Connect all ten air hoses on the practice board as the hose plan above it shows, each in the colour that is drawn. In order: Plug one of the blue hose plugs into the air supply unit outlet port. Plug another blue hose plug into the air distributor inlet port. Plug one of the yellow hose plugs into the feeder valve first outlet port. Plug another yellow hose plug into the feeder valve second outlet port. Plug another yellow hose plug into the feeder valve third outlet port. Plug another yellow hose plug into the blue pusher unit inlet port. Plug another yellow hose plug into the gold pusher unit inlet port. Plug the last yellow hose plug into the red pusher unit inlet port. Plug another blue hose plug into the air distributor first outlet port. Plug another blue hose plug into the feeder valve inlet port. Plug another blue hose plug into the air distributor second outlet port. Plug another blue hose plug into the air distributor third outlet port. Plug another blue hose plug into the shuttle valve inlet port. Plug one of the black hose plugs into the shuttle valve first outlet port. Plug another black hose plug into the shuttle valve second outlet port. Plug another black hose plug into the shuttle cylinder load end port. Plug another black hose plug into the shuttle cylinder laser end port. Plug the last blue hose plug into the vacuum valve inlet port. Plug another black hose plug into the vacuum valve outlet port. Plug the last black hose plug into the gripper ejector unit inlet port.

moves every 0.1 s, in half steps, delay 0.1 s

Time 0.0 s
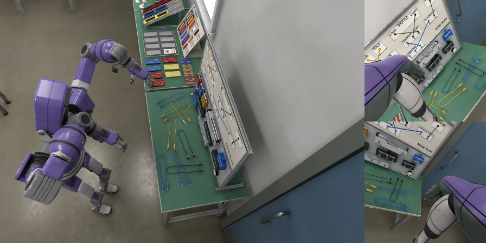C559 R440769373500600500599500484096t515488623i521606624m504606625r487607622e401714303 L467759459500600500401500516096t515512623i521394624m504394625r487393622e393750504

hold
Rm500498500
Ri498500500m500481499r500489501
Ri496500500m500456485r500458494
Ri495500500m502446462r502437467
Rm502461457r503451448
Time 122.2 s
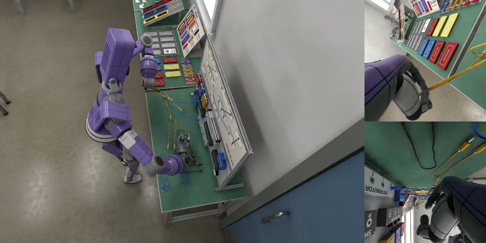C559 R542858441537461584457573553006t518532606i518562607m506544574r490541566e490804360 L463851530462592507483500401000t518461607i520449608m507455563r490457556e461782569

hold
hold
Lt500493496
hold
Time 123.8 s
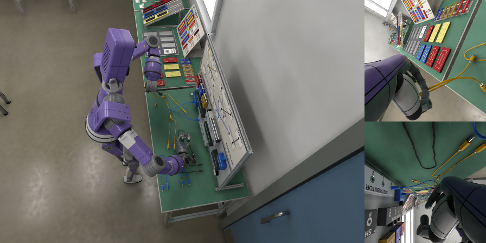C559 R542859441537461584457573553006t518532606i518562607m506544574r490541566e490804360 L470846520462592509477500403000t518461607i520449608m507455563r490457556e476771557

L521480465500508500500e533458452
L520480467500508500500e529458453
L518478465499510501500e525456452
L516476465499512501500e522452450
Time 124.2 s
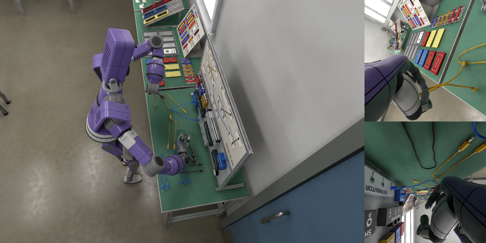C559 R542859441537461584457573553006t518532606i518562607m506544574r490541566e490804360 L474842512462592511471500404000t518461607i520449608m507455563r490457556e483762546

L516476465500512500500e516452450
L516476468500512500500
L516476468500514500500e508464459
L516478468499514501500e508458453
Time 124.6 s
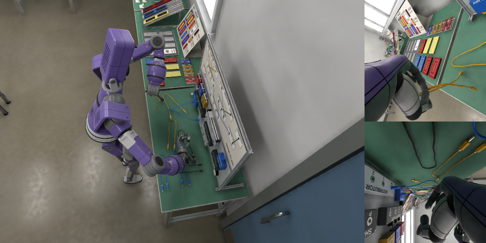C559 R542858441537461584457573553006t518532606i518562607m506544574r490541566e490804360 L477837506463592515463500407000t518461607i520449608m507455563r490457556e486755539

L517476467500512500500
L520474467500514500500
L520474467500514500500
L518474468500512500500
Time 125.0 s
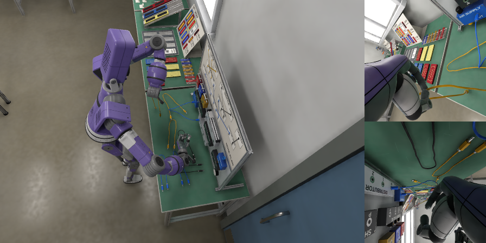C559 R542858441537461584457573553006t518532606i518562607m506544574r490541566e490804360 L482831498465592519452500412000t518461607i520449608m507455563r490457556e487747529

L518474468500514500500
L516476468499514499500
L512482475499510499500
L509488487500506500500
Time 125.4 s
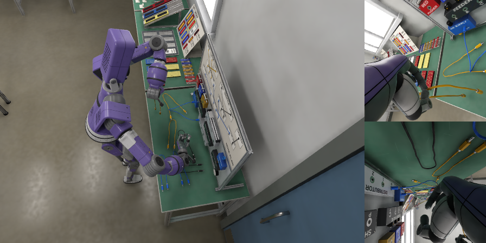C559 R542858441537461584457573553006t518532606i518562607m506544574r490541566e490804360 L485826492468592522445500417000t518461607i520449608m507455563r490457556e488745525

hold
hold
hold
hold
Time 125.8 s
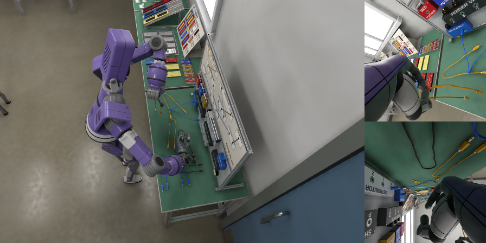C559 R542858441537461584457573553006t518532606i518562607m506544574r490541566e490804360 L486825491468592522443500418000t518461607i520449608m507455563r490457556e488744523

hold
hold
hold
hold
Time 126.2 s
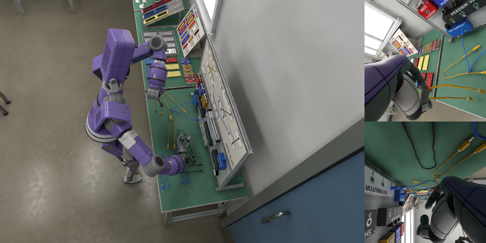C559 R542858441537461584457573553006t518532606i518562607m506544574r490541566e490804360 L486825491468592522443500418000t518461607i520449608m507455563r490457556e488744524

hold
hold
hold
hold
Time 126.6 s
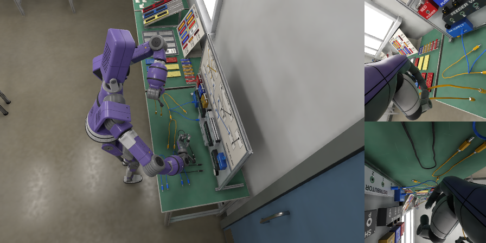C559 R542858441537461584457573553006t518532606i518562607m506544574r490541566e490804360 L486825491468592522443500418000t518461607i520449608m507455563r490457556e488744524

hold
hold
hold
hold
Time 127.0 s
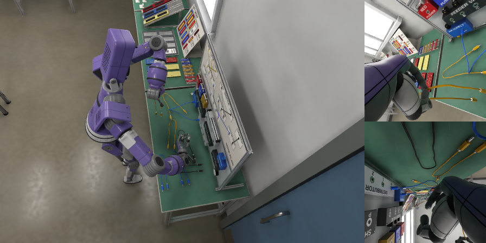C559 R542858441537461584457573553006t518532606i518562607m506544574r490541566e490804360 L486825491468592522443500418000t518461607i520449608m507455563r490457556e488744524

hold
hold
hold
hold
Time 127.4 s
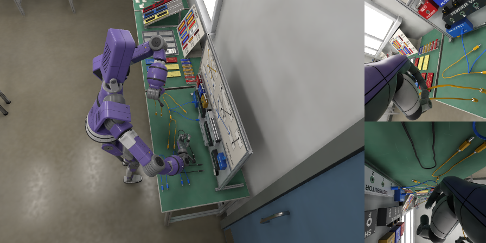C559 R542858441537461584457573553006t518532606i518562607m506544574r490541566e490804360 L486825491468592522443500418000t518461607i520449608m507455563r490457556e488744524

hold
hold
hold
hold
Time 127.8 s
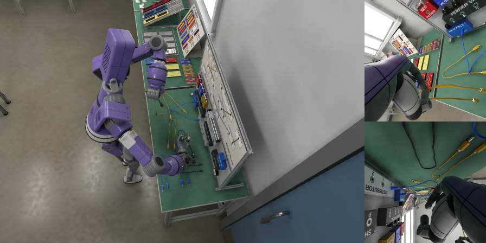C559 R542858441537461584457573553006t518532606i518562607m506544574r490541566e490804360 L486825491468592522443500418000t518461607i520449608m507455563r490457556e488744524

hold
hold
hold
L497500489
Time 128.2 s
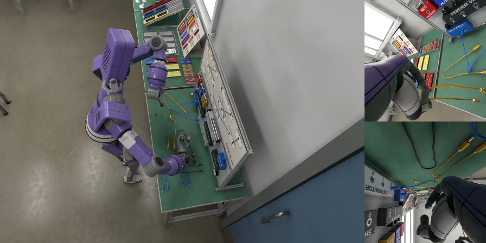C559 R542858441537461584457573553006t518532606i518562607m506544574r490541566e490804360 L486825491468592522443500418000t518461607i520449608m507455563r490457556e488744524

L493502475
R500500500 L491506459
L492506449
L492506447
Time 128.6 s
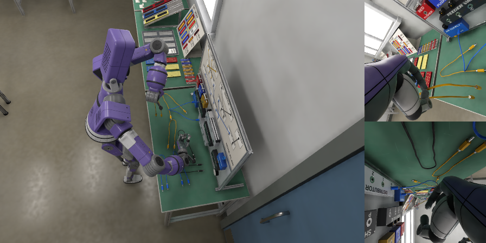C559 R542858441537461584457573553006t518532606i518562607m506544574r490541566e490804360 L484826484468592523443500418000t518461607i520449608m507455563r490457556e489745518

L491506448e512520454
L491506451e514536464
L493510458e516546471
L495522479500504500500e516552488
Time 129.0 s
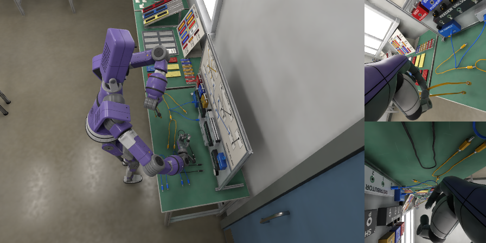C559 R542858441537461584457573553006t518532606i518562607m506544574r490541566e490804360 L483827473468592523443500418000t518461607i520449608m507455563r490457556e492749508

L496532502500508500500e514554508
L502534521500508500500
L508538532500508500500e501508523
L513534536499508499500e497488521
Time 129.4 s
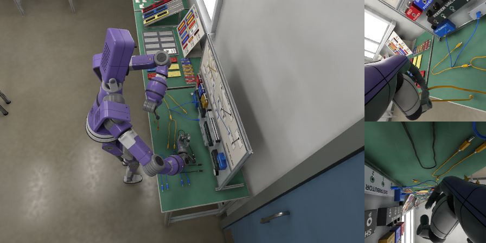C559 R542858441537461584457573553006t518532606i518562607m506544574r490541566e490804360 L483834475469592524439500421000t518461607i520449608m507455563r490457556e495759508

L514530540499508499500
L516530542500506500500
L516530542500506500500
L513530542
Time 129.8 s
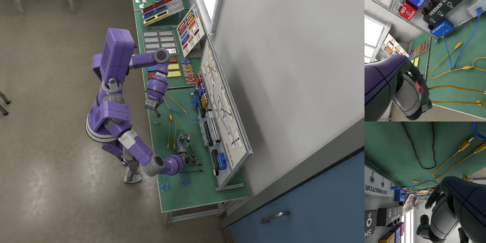C559 R542859441537461584457573553006t518532606i518562607m506544574r490541566e490804360 L486842485470592526434500424000t518461607i520449608m507455563r490457556e494760516

L507532542499504499500
L502536542499506499500
L498536541499506499500e497526536
L495536538499504499500
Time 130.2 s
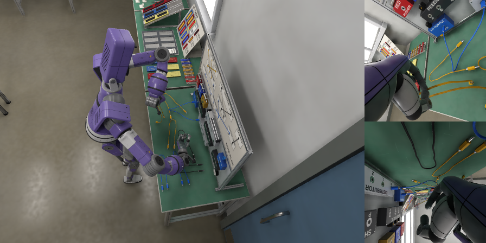C559 R542858441537461584457573553006t518532606i518562607m506544574r490541566e490804360 L487850494472592526432500427000t518461607i520449608m507455563r490457556e493764524

L495538538499504499500
L495538538498506496500e492530536
L495538538e486540544
L495536538499504499500
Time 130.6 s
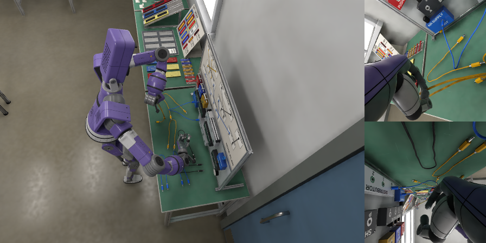C559 R542858441537461584457573553006t518532606i518562607m506544574r490541566e490804360 L486857501474593526429500429000t518461607i520449608m507455563r490457556e492769529

L496538540499506499500
L495536541499506499500
L496532543497504497500
L498534541497504497500e479524543
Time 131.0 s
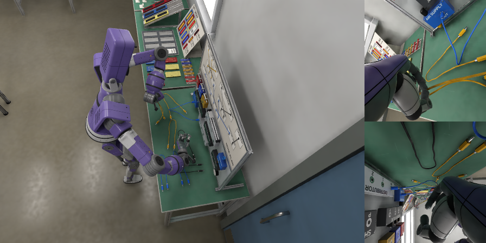C559 R542859441537461584457573553006t518532606i518562607m506544574r490541566e490804360 L485865510476593526427500432000t518461607i520449608m507455563r490457556e489774537

L496538540497504497500e474536549
L495540538496502496500e468542552
L493540537496502496500e462540550
L492538539496504496500e458538549
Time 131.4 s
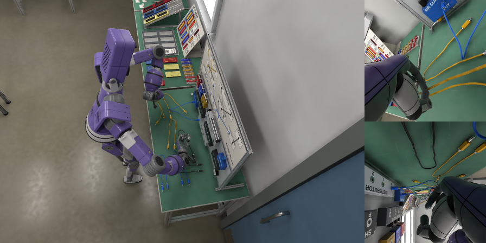C559 R542859441537461584457573553006t518532606i518562607m506544574r490541566e490804360 L484873518478595523425499433000t518461607i520449608m507455563r490457556e484781548

L492536539495504493500e454534550
L492538536494502495500e454534544
L493538534496502496500e452530540
L494538536496504496500e451528539
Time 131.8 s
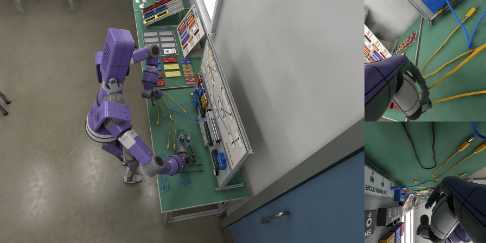C559 R542858441537461584457573553006t518532606i518562607m506544574r490541566e490804360 L482883527482596520424499435000t518461607i520449608m507455563r490457556e471790560

L495538538494504495500e448524539
L493538537494504495500e448524533
L494534533496502496500e450522528
L495526526497502497500
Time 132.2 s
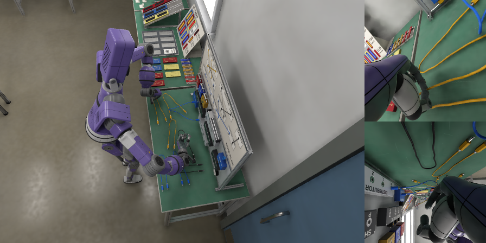C559 R542858441537461584457573553006t518532606i518562607m506544574r490541566e490804360 L481891535485597517422500437000t518461606i520449608m507455563r490457556e460795567

L498518520497502497500e471510514
L500508511
hold
L500500500
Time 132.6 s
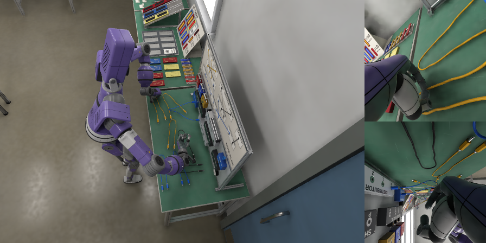C559 R542858441537461584457573553006t518532606i518562607m506544574r490541566e490804360 L481894538487598516421500438000t518461606i520449608m507455563r490457556e456796569

hold
hold
hold
L500502500
L500506500t500495497i500505497m500500501r500500501e493510502
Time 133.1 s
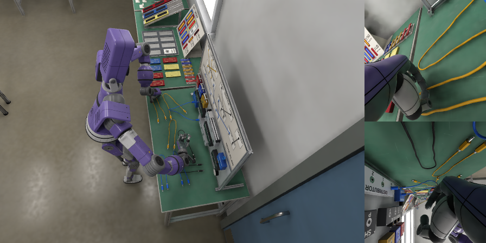C559 R542858441537461584457573553006t518532606i518562607m506544574r490541566e490804360 L481894538487598516421500438000t518461606i520449608m507455563r490457556e456796569

Lt499501499i499497499m500501506r500501505
Lt499509500i498488500m500501509
Lt499511501i498486500m500501509r500503507
Lt500509502r500501506
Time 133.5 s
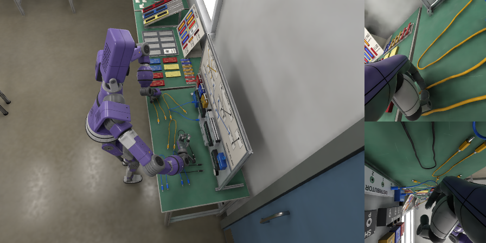C559 R542858441537461584457573553006t518532606i518562607m506544574r490541566e490804360 L481894538487598516422500438002t517466606i518441607m507456570r490459560e456797570

Lt500503500
Li500499500m499500501r500500502
hold
hold
L503482500e483498509
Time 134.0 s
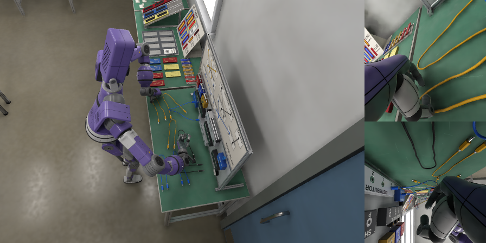C559 R542858441537461584457573553006t518532606i518562607m506544574r490541566e490804360 L481894538487598516422500438010t517471607i518434607m506457574r490460566e456797570

L506466500e471494517
L515456498499500499500e467492518
L531456496496500496500e471496514
L553468492494500495500e486500506
